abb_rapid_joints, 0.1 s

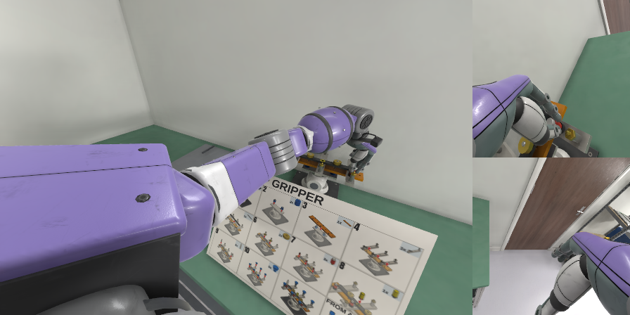R joints 45 110 21 99 103 -92 23, 380 -438 476, 0 0 -100, 98 -18 0, 96, tips 15 -12 123, 21 106 124, 4 106 125, -13 107 122. L joints 104 30 -55 41 60 -66 -3, 729 304 177, -2 4 -100, -99 13 3, 5, tips 16 -35 124, 25 -53 125, 5 -57 125, -10 -43 56. Torso joints 432. Base. Head 63 32. Camera 127 80 517, 39 76 -52, 89 -45 0
T_ROB_R: MoveAbsJ [45.4,109.9,20.9,98.6,103.3,-91.5,23.1], vmax, fine, tool0;
T_ROB_R: g_MoveTo 96.0;
T_ROB_R: Set_thumb [15.0,-12.0,123.1];
T_ROB_R: Set_index [21.1,105.7,124.2];
T_ROB_R: Set_middle [4.0,106.2,125.3];
T_ROB_R: Set_ring [-12.5,106.7,121.6];
T_ROB_L: MoveAbsJ [104.4,29.6,-54.6,40.9,60.2,-65.6,-3.0], vmax, fine, tool0;
T_ROB_L: g_MoveTo 4.8;
T_ROB_L: Set_thumb [15.7,-35.4,123.8];
T_ROB_L: Set_index [24.6,-53.1,125.2];
T_ROB_L: Set_middle [5.2,-57.4,124.9];
T_ROB_L: Set_ring [-9.9,-43.3,55.6];
Set_torso [431.6];
Set_base [0.0,0.0,0.0];
Set_head [63.1,31.5];

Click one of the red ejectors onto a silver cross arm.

T_ROB_R: MoveAbsJ [45.5,109.8,20.8,98.7,103.2,-91.5,23.1], vmax, fine, tool0;
T_ROB_R: Set_thumb [14.9,-11.9,123.1];
T_ROB_L: MoveAbsJ [104.5,29.7,-54.6,41.2,60.1,-65.7,-2.8], vmax, fine, tool0;
T_ROB_L: g_MoveTo 0.0;
T_ROB_L: Set_thumb [15.7,-42.4,121.3];
T_ROB_L: Set_index [23.6,-49.6,123.7];
T_ROB_L: Set_middle [5.2,-53.4,122.9];
Set_base [0.0,0.1,0.0];
Set_head [63.0,31.5];
